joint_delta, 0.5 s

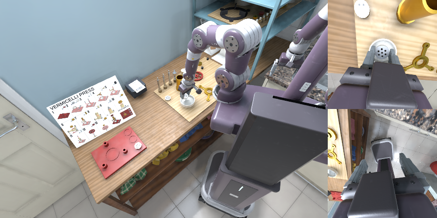R joints -24 21 21 112 0 26 24, 370 -49 244, 0 0 -100, 0 -100 0, 94. L joints 62 0 97 70 36 1 -37, 203 450 83, 11 18 -98, 87 -49 1, 40. Torso joints 828. Base. Camera -508 167 948, 51 34 -79, 41 -90 -12

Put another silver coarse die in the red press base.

R499500500500499500502500 L717583419507486490514489 B500500500
